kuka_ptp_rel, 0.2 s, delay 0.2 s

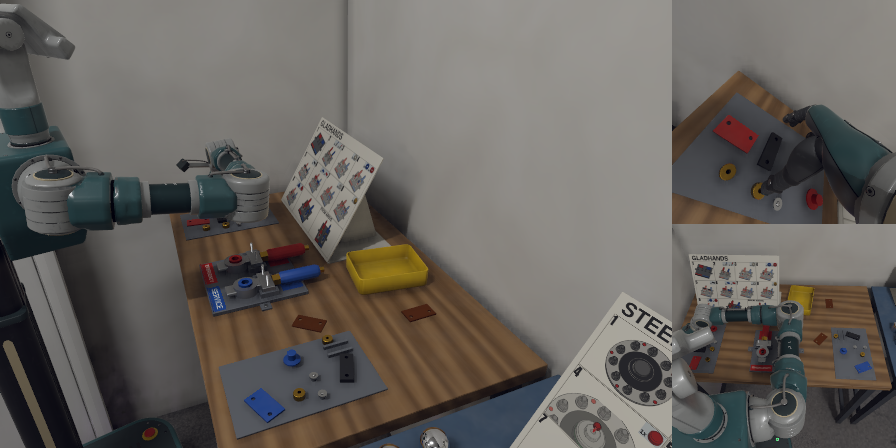R joints 82 15 -90 96 78 -52 6, 475 182 929, 1 0 -100, 23 97 0, 96, tips 15 -12 123, 24 104 125, 6 106 125, -10 41 66, -21 39 60. Torso joints 679. Base. Camera 51 -1087 1530, 49 74 -46, 83 -56 -1

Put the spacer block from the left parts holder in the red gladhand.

PTP_REL {A1 -0.45, A2 -0.16, A3 -0.24, A4 -0.19, A5 -0.49, A6 0.31, A7 0.04}
GRIP(81.5)
SET_thumb({thumb_x 0.0, thumb_y 7.0, thumb_z 1.0})
SET_index({index_x -0.1, index_y -10.9, index_z 0.3})
SET_middle({middle_x 0.5, middle_y -11.7, middle_z 0.1})
